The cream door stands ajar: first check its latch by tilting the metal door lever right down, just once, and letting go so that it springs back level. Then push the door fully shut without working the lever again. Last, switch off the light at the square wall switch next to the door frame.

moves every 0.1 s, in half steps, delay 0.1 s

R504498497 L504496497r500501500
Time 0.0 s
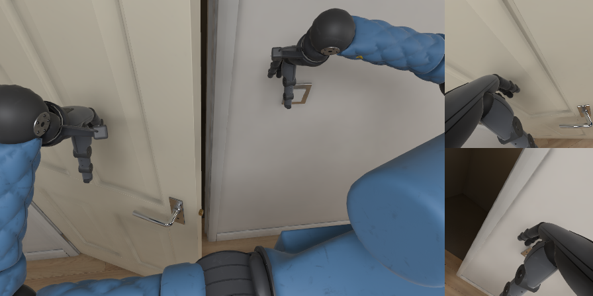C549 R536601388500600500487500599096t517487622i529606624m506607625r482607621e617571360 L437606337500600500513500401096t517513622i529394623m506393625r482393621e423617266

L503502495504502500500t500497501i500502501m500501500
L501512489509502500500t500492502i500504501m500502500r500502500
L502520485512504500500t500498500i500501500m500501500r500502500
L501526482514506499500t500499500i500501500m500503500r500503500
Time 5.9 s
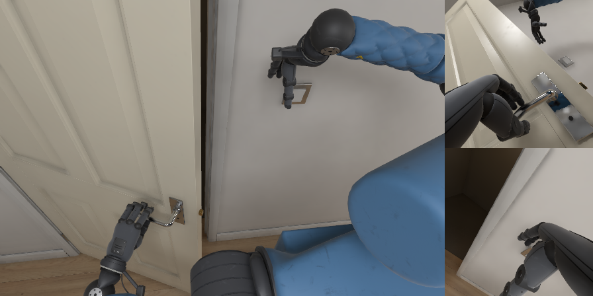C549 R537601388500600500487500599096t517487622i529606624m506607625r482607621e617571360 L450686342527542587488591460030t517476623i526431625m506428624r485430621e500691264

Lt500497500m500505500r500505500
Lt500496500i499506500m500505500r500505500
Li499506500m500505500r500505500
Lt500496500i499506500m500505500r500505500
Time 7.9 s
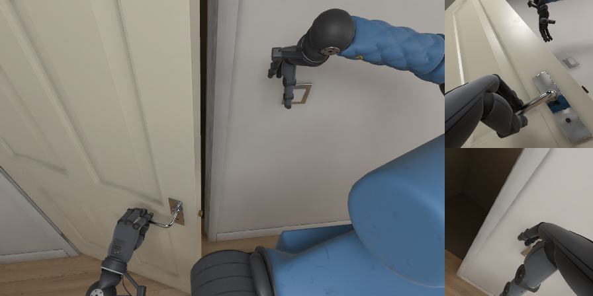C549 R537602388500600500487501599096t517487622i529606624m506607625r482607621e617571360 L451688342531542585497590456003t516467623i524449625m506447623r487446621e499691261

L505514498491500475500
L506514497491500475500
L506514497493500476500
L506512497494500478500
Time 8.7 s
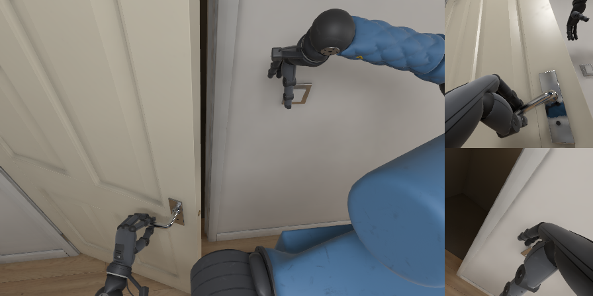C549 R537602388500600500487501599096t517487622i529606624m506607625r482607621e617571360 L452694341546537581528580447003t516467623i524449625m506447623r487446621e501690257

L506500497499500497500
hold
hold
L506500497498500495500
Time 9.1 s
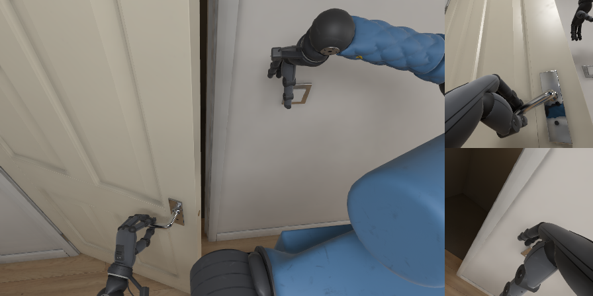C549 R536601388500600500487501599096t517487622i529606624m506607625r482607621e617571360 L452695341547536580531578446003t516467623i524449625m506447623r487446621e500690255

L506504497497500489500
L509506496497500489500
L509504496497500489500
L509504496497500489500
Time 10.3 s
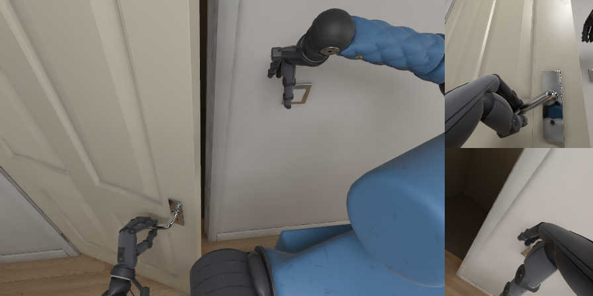C549 R536601388500600500487501599096t517487622i529606624m506607625r482607621e617571360 L453697341552533579541571443002t517467623i524449625m506448624r487446620e502690254

L511502497497500489500
L511502497496500491500e496496482
L511504497497500494500
hold
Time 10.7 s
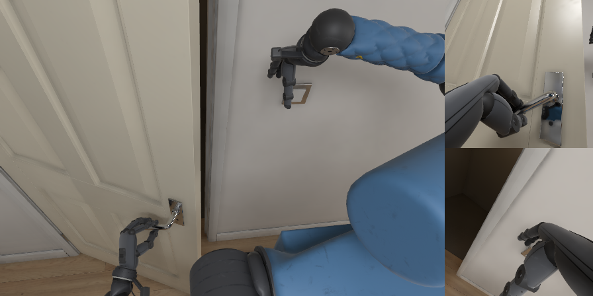C549 R536602388500600500487501599096t517487622i529606624m506607625r482607621e617571360 L454698340555530578548565441001t516466622i524449625m506448624r487445621e501689251

L511502497499500497500
Le501498494
hold
hold
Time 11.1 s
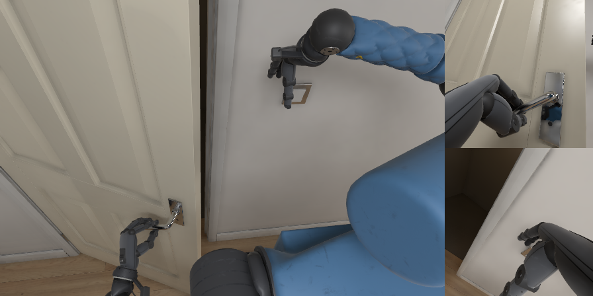C549 R536602388500600500487501599096t517487622i529606624m506607625r482607621e617571360 L454698340555529578549564441000t516465622i524449625m506448624r487444621e500689250

L508498498501500507500t506472488i498519492m500506497r501508496
L505494498505500516500t502490497i499507498m500502499r500503499
L500488500506500522500t500501500i500501500m500499500r500499500
L497484501506500526500t499500500r500499500
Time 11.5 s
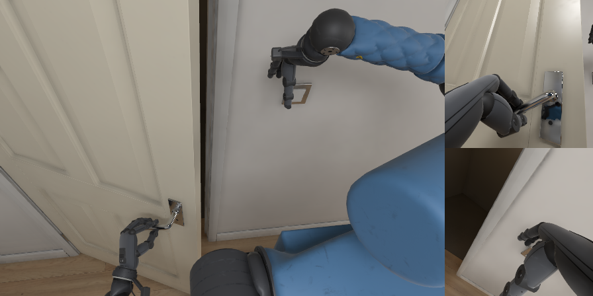C549 R536601388500600500487501599096t517487622i529606624m506607625r482607621e617571360 L454698340554531578547566441001t517465622i524447626m506448624r487445621e500689250

L497482501508500530500i500501499m500499500r500498500
L496480500509500533500i500502499r500499500
L495478497511500534500t500502499i500499499m500496500r500496500
L495476493512500536500i500497498m500495500r500497500
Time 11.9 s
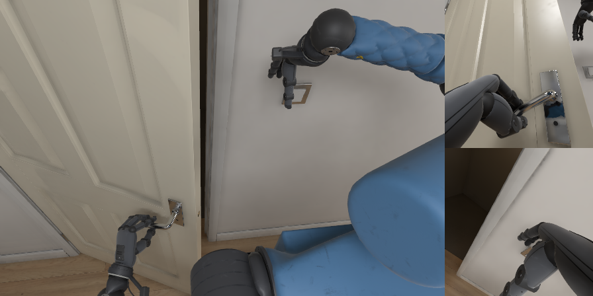C549 R537601388500600500487501599096t517487622i529606624m506607625r482607621e617571360 L452695341547537580530579446006t516468623i524445626m506447624r487443621e498689252

L494476485510500535500t501507500i501486496m500489500r499492500
L493476480509500533500t501503501i501488496m500495501r500498500
L491474472511500529500t501507501i502485498m500492501r499494500
L490474465510500526500t500505501i501494502m500494501r500495499
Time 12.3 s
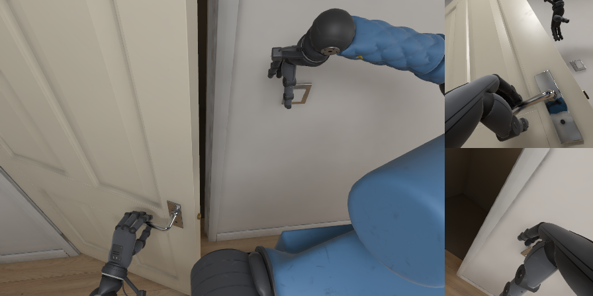C549 R537601388500600500487501599096t517487622i529606624m506607625r482607621e617571360 L450690339537542583509587452019t517473623i525436623m506438624r486435621e497689252

L490474460508500523500t500510501i501493502m500487500r499490499
L491474463505500519500t500514500i501491501m500485499r499486499
L497484477t500512500i501491500m500487499r499488500
L501494494501500503500t500506500m500493500r499494500
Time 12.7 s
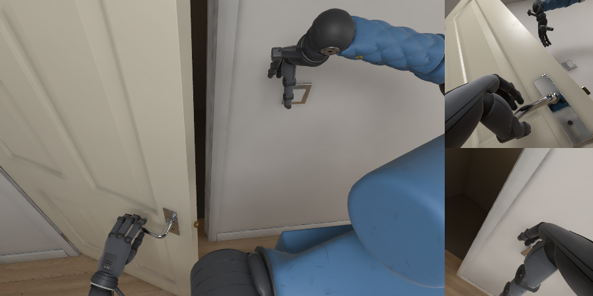C549 R536601388500600500487500599096t517487622i529606624m506607625r482607621e617571359 L447685331529542586493590458040t517482624i526426625m506426625r485425621e495688249

L503496499t500501500
hold
hold
hold
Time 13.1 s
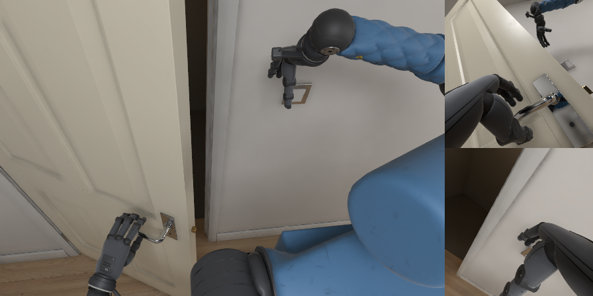C549 R537601388500600500487501599096t517487622i529606624m506607625r482607621e617571360 L447685330529543586492590458052t517488624i527420624m506419625r484419621e495688249

hold
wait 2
L500498488
L495498476
L492496468
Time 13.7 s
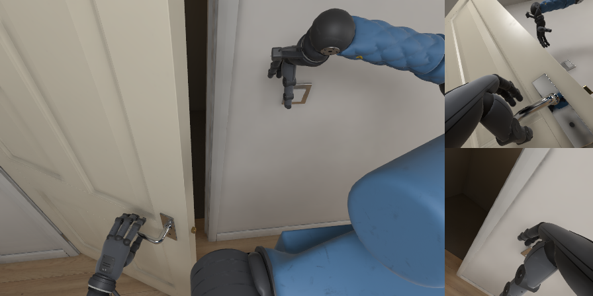C549 R537601388500600500487501599096t517487622i529606624m506607625r482607621e617571360 L447685330529542586492590458052t517488623i527420624m506419625r484419621e495687248

L492492468
L492486468
L494482469503502499500
L496476470507502499500
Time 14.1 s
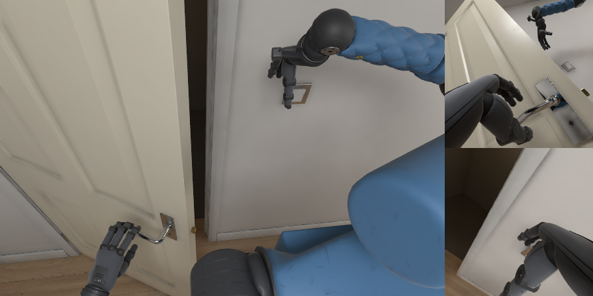C549 R537601388500600500487500599096t517487622i529606624m506607625r482607621e617571360 L445684323529542586492590458052t517488623i527420624m506419625r484419621e494686245

L500468475507502499500t500496500i500503500m500503500r500503500
L507460479507502499500t500494500i500505500m500505500r500505500
L513454484510502499500t500492500i499507500m500507500r501507500
L521452491510502499500t500495500i500504500
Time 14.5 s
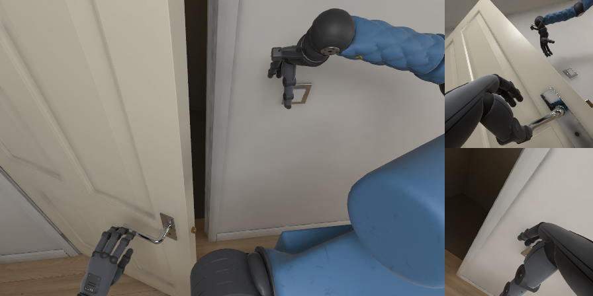C549 R536601388500600500487501599096t517487622i529606624m506607625r482607621e617571360 L444677318530538587492592463047t517485624i526422624m506421625r485421621e494685243

L526450494510502499500t500494500i499506500m500507500r501506500
L531450499510502499500t500491500i499510500m500511500r501510500e515498494
L533450502510502499500t500497500i500502500m500501500r501506500
L537454507510504499500t501483496i499509498m500505498r501506500
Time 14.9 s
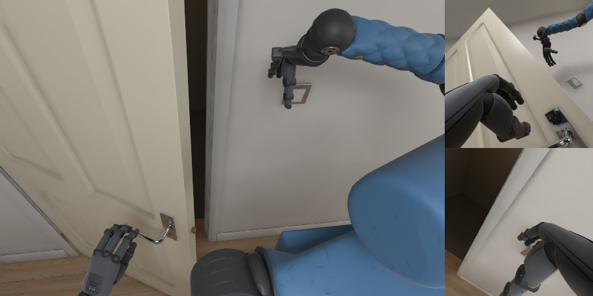C549 R537601388500600500487501599096t517487622i529606624m506607625r482607621e617571360 L449667317532531589492595469031t517478624i526430625m506430625r485429621e498685242

L540458511510504499500t500498500i500503500m500504500
L540462515510502499500t500498500m500505500r500505500e518498496
L539466520507502499500t500502502i500501501m500503501r500505500e513492484
L534474521507502499500t500498501i500503500m500505500r500505500e505492482
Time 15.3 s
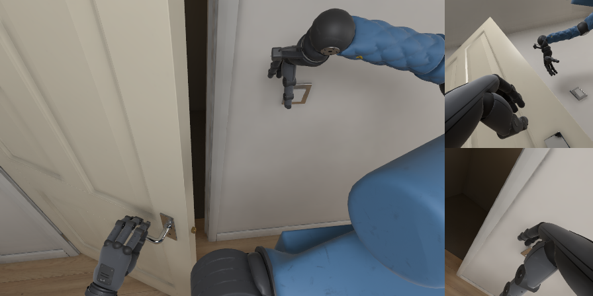C549 R537601388500600499487501599096t517487622i529606624m506607625r482607621e617571360 L457657319534525591493597476018t517470623i525435624m506436624r486435621e502685241

L529482521508502498500i500504500m500505500r500505500e503494486
L526488524507502499500t500495500i500504500m500505500r500505500
L520492525504502500500t500495500i500504500m500505500r500505500e498500499
L517494523504500500500t500495500i500504500m500505500r500505500e492498493
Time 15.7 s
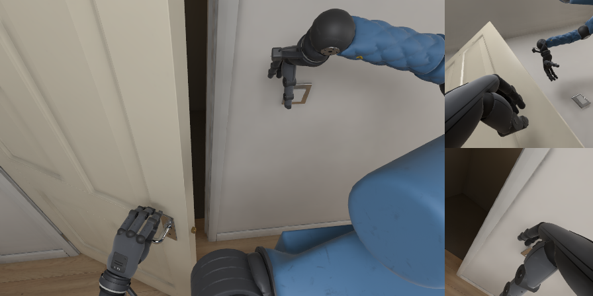C549 R537601388500600500487501599096t517487622i529606624m506607625r482607621e617571360 L463653324536520591494598481013t517469624i525438624m506440625r486441621e503684239

L514496517504500500500t500495500i500504500m500505500r500505500
L507498508t500495500i500505500m500505500e496500500
L503498502t500495500i500505500
Lt500496500i500505500r500501500
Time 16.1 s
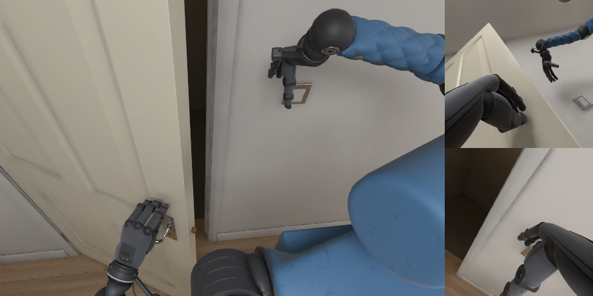C549 R537601388500600500487501599096t517487622i529606624m506607625r482607621e617571360 L466653329536517592494598484000t517462624i524444625m506447625r487447621e502684239

Lt501489496i500505498m500503498
Lt503476489i499513494m500507496
L505498503500502500500t505467483i499518491m500510495
L507498508t507462477i498523488m500512494
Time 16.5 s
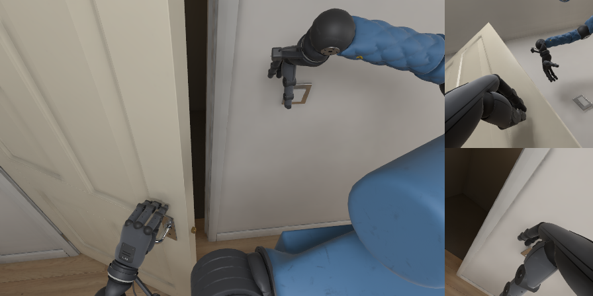C549 R537601388500600500487500599096t517487622i529606624m506607625r482607621e617571360 L466653329536517592494598484000t517456623i524447624m506449624r487448621e502684238

L507496513
L508496514500498500500t507465478
L509496512m500512493
L510496515500496500500t507468480i498522489m500511494
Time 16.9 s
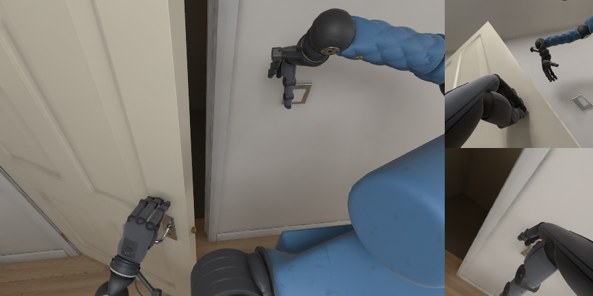C549 R536601388500600500487501599096t517487622i529606624m506607625r482607621e617571360 L467653332537517591494598484000t516452622i524447624m506449624r487448621e502685240

L511496518t507469481
L512498520500496500500
L511498522500496500500t506470482i498521489
L512496523500496500500m500510494e496500500
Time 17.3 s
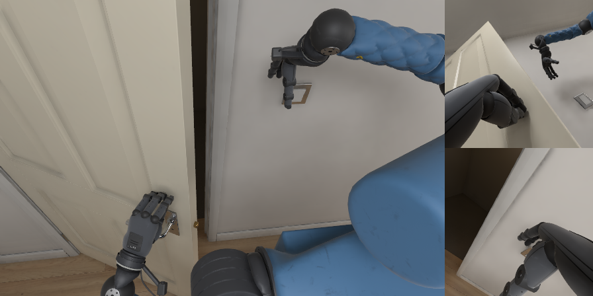C549 R537601388500600500487500599096t517487622i529606624m506607625r482607621e617571360 L469653336534517592495598484000t516452622i524447625m506449624r487448621e503685242

L512496527500494500500e489496491
L515498531500494500500t507469481m500511494
L517498535502494501500t507467480i498522489e491502504
L517498539502492501500t507467479i498522488e482500499
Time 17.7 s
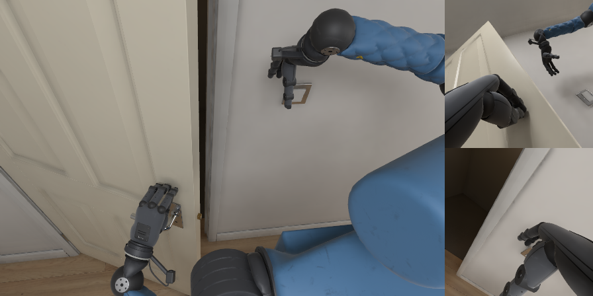C549 R537601388500600500487500599096t517487622i529606624m506607625r482607621e617571360 L471653342531517593495598483000t516452622i524447624m506449624r487448621e502686242

L518496542499492502500t507468481i498522489e479500500
L518496542499492502500t507470482i498521489e478500506
L515496543500492500500t507470481e477502508
L514498545500492500500t506471482m500511494e476504514
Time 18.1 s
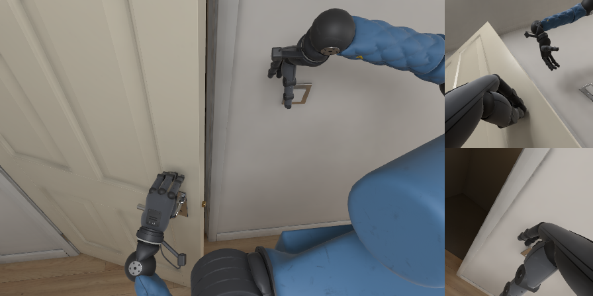C549 R537601388500600500487501599096t517487622i529606624m506607625r482607621e617571360 L475652352525517595495598483000t516452622i524447624m506449624r487448621e498686243

L515498547500492500500t507469481
L515498547500492500500t507468480i498522488e483508527
L515498547500492500500m500512493e477506524
L515498547500492500500
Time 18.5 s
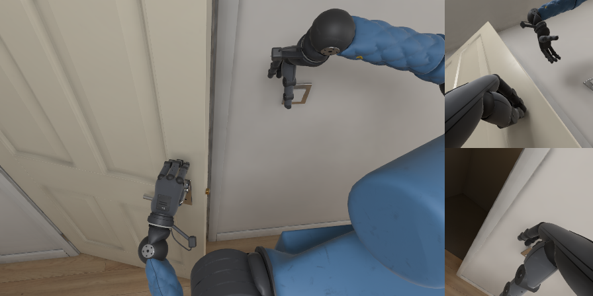C549 R537601388500600500487500599096t517487622i529606624m506607625r482607621e617571360 L477653363519517597497598483000t516452621i524447624m506449624r487448621e494687247

L512498548500492500500t507467479i498523488
L512496548500490500500t508467478e495510541
L511496550500490500500t508467479
L509498549500492500500
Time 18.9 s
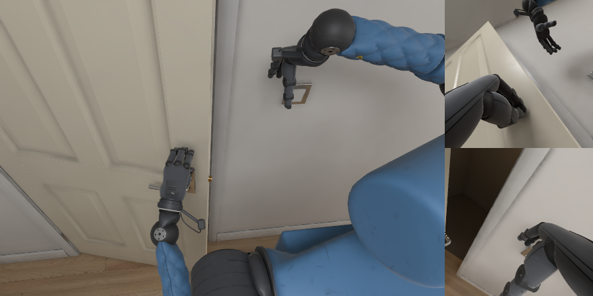C549 R537601388500600500487500599096t517487622i529606624m506607625r482607621e617571360 L479653373514517597498598483000t515452621i524447624m506449624r487448621e493689255

L507498550500492500500
L507496550500492500500t507468480i498523488
L507496550499492502500
L508496548499492502500
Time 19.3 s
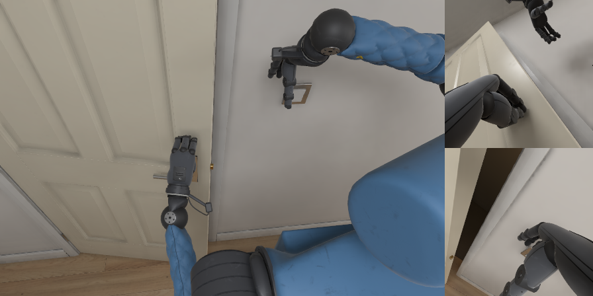C549 R537601388500600500487500599096t517487622i529606624m506607625r482607621e617571360 L481653386507517598499598483000t515452621i524447624m506449624r487448621e494691266

L507496545500492500500e506502547
L503496543500492500500
L503498540500494500500
L504498539500494500500
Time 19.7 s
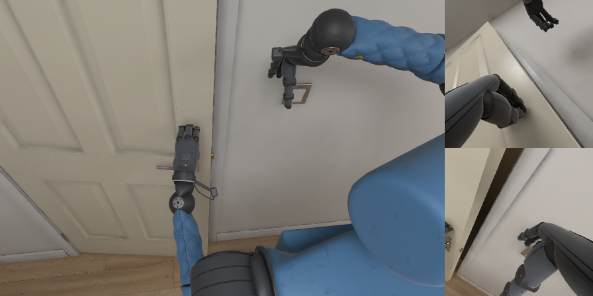C549 R537601388500600500487500599096t517487622i529606624m506607625r482607621e617571359 L482653396502518598500598482000t515452621i524447624m506449624r487448621e495692276

L503496536500494500500
L501496535500494500500
L503498531500494500500e516496537
L502498529500494500500
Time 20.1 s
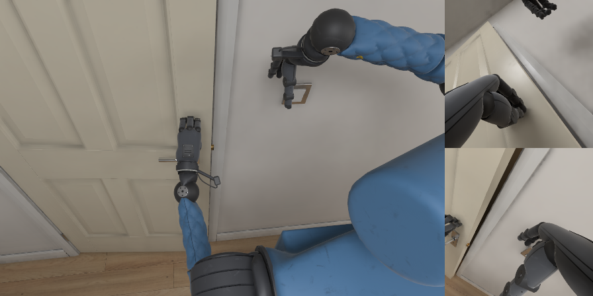C549 R537601388500600500487500599096t517487622i529606624m506607625r482607621e617571359 L481653406496518598501598482000t515452621i524447624m506449624r487448621e499691285

L502496526500496500500e511494529
L499496522500496500500e506494526
L500496521500496500500e505494524
L500498521500496500500e505494524
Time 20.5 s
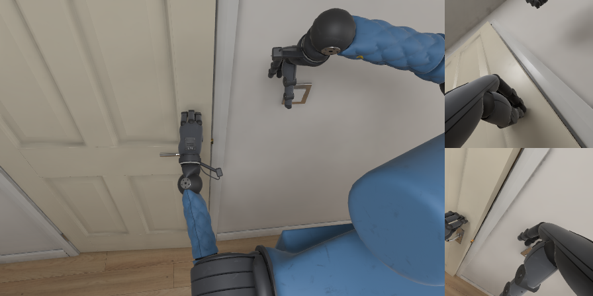C549 R537601388500600500487500599096t517487622i529606624m506607625r482607621e617570359 L481653413493518598502598483000t515452621i524447624m506449624r487448621e502690291

L501498519500496500500
L502496517e504496521
L502496513500498500500e500496516
L501496510
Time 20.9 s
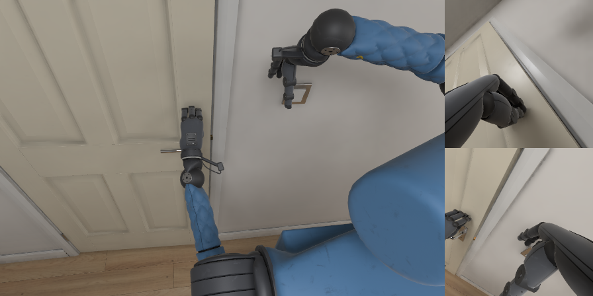C549 R537602388500600500487501599096t517487622i529606624m506607625r482607621e617571360 L481653418490518598502598483000t515452621i524447624m506449624r487448621e503689295

L500496509502498501500e499496513
L500498509t507469481i498521489
hold
Lt508468480
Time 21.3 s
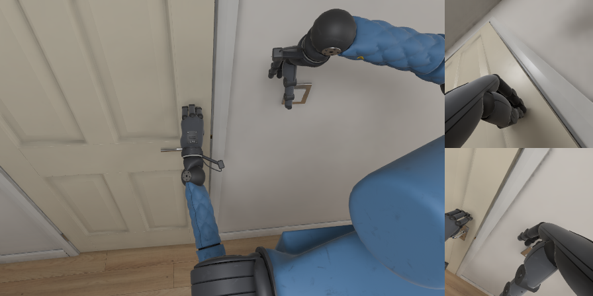C549 R537601388500600500487500599096t517487622i529606624m506607625r482607621e617571359 L481652419489517598502599483000t515452621i524449624m506449624r487448621e503689297

hold
hold
Li498521489
hold
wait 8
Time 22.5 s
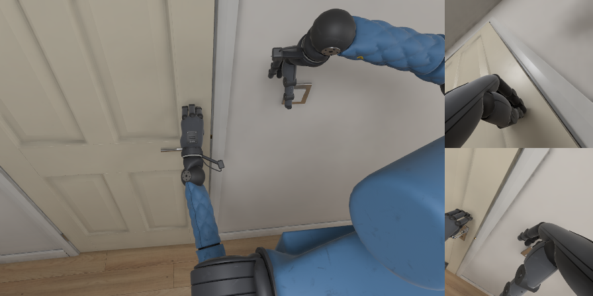C549 R537601388500600500487500599096t517487622i529606624m506607625r482607621e617571360 L481652419490517598502599484000t515452621i524449624m506449624r487448621e503689297

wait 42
L499498511
L499500513497496501500
L497500517
L496500519i498520489e500494516
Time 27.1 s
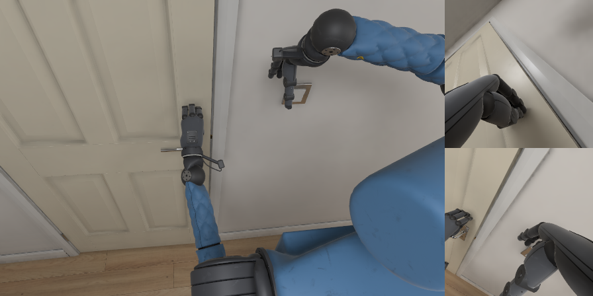C549 R537601388500600500487500599096t517487622i529606624m506607625r482607621e617571360 L481652419489517598502599483000t515452621i524449624m506449624r487448621e503689297

L497502521500498500500e500494516
L496502523t508468480
L496502523t508466478i498520489
L497502521498496499500e502496517
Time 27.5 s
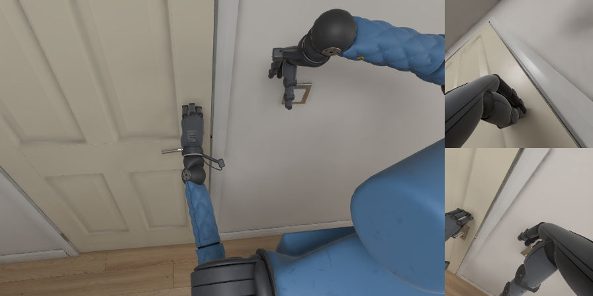C549 R537601388500600500487500599096t517487622i529606624m506607625r482607621e617571360 L481652420489517598502599484000t515452621i524450623m506449624r487448621e502688298

hold
hold
hold
L497502521
L495502525
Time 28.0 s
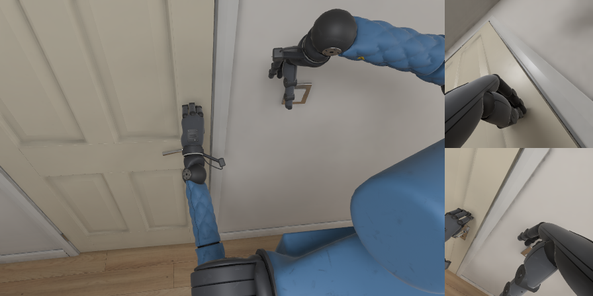C549 R537601388500600500487500599096t517487622i529606624m506607625r482607621e617571360 L481652420488517598503599483000t515452621i524450623m506449624r487448621e501688298

L496502528
L495504529499496502500e505492524
L496504532
L495504534
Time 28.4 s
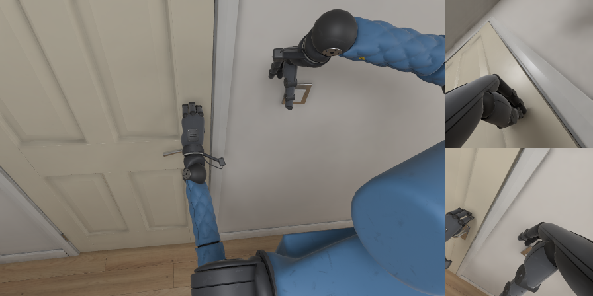C549 R537601387500600500487500599096t517487622i529606624m506607625r482607621e617571360 L481652421487516598502599484000t514452621i524451623m506450624r487448621e501688299

hold
L495504529498496499500e502492522
Lt508468479m500513493
hold
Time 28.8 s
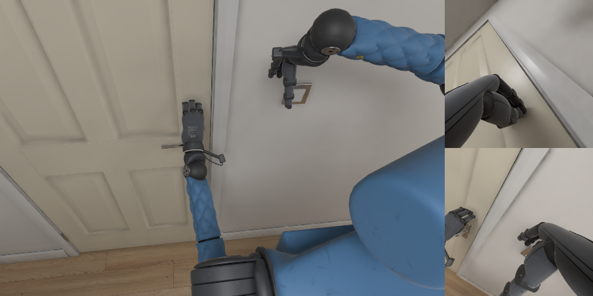C549 R537601388500600500487500599096t517487622i529606623m506607625r482607621e617571360 L481652424486517598503599484000t514451621i524450623m506449624r487448621e501687301

hold
hold
L498502503
L497502496
L497500485
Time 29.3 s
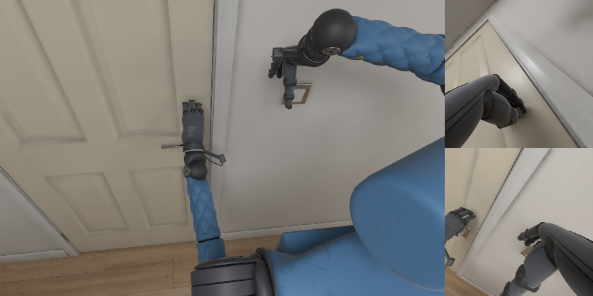C549 R537601388500600500487500599096t517487622i529606623m506607625r482607621e617571360 L481652424486517598503599483000t515451621i524449624m506448624r487448621e501687301

L497500473t508469480
L497498460t506479488i499514493m500508495r500498500
L498496451t504495498i500505498m500502498
L499496444t502514502i501492500m500492500r499492500
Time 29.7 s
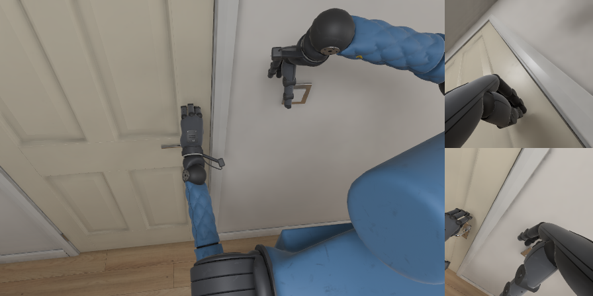C549 R537602389500600499487501599096t517487622i529606623m506607625r482607621e617571360 L480653420486517597503598483000t515451621i524449624m506448625r487448621e501689296

L496498441t502510503i500497500m500497500r500497500
L497500436t501514502i501493500m500492500r499493500
L496498434t500507501i500497500m500497500r500498500
L496498434t500510500i501492500m500492500r499493500
